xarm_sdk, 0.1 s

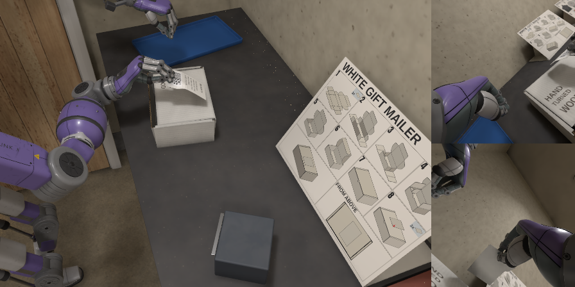R 558 47 986, 91 -29 -29, 32 5 95, 0, tips 15 43 124, 21 53 125, 4 53 125, -12 49 121. L 614 262 975, 24 -9 -97, -90 34 -26, 0, tips 16 -50 122, 22 -54 126, 6 -48 124, -13 -51 122. Base. Camera 391 -768 1615, 23 64 -74, 94 -35 0
right.set_servo_cartesian([557.7, 46.6, 985.6, 106.9, 7.7, 74.5])
right.set_gripper_position(0)
right.move_thumb(15.3, 42.5, 123.7)
right.move_index(21.3, 53.3, 125.0)
right.move_middle(4.2, 53.4, 124.7)
right.move_ring(-11.8, 48.9, 120.6)
left.set_servo_cartesian([614.1, 262.3, 974.5, -164.9, 0.0, -110.7])
left.set_gripper_position(0)
left.move_thumb(15.7, -49.8, 122.1)
left.move_index(21.9, -54.0, 125.6)
left.move_middle(6.5, -48.5, 124.3)
left.move_ring(-12.8, -50.7, 121.5)
base.move(0.0, 0.0, 0.0)

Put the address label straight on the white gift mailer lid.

right.set_servo_cartesian([556.1, 46.8, 977.0, 107.1, 4.5, 75.2])
right.move_thumb(17.0, 54.5, 119.0)
right.move_index(20.1, 45.7, 122.6)
right.move_middle(4.5, 49.2, 122.8)
right.move_ring(-11.8, 48.7, 120.5)
left.set_servo_cartesian([616.1, 235.3, 975.4, -165.7, -0.3, -113.4])
left.move_thumb(21.1, -84.7, 98.1)
left.move_index(19.2, -29.1, 112.3)
left.move_middle(4.8, -37.8, 118.0)
left.move_ring(-12.8, -50.6, 121.5)
base.move(-0.2, 0.1, 0.0)
